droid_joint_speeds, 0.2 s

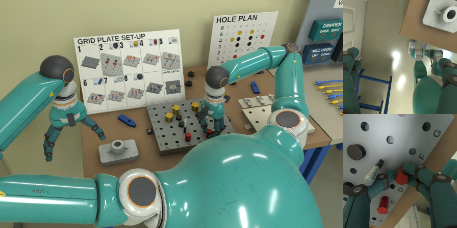R joints 114 74 -67 142 -74 89 80, 323 -155 49, 0 -1 -100, -97 -26 1, 12, tips 0 -15 146, 12 13 146, -12 16 146. L joints 143 104 -80 128 -56 104 -32, 339 298 189, 0 1 -100, 0 -100 -1, 126, tips 0 75 145, 12 -74 147, -12 -74 147. Torso joints 380. Base. Camera -269 360 787, 65 -39 -65, -49 -87 3

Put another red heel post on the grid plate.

[0.00, 0.00, 0.00, 0.00, 0.00, 0.00, 0.00, 0.86, 0.000, -0.016, 0.001, 0.000, 0.014, 0.000, 0.000, 0.016, 0.001, 0.00, 0.00, 0.00, 0.00, 0.00, 0.00, 0.00, 0.00, 0.000, 0.000, 0.000, 0.000, 0.000, 0.000, 0.000, 0.000, 0.000, 0.000, 0.000, 0.000, 0.00]
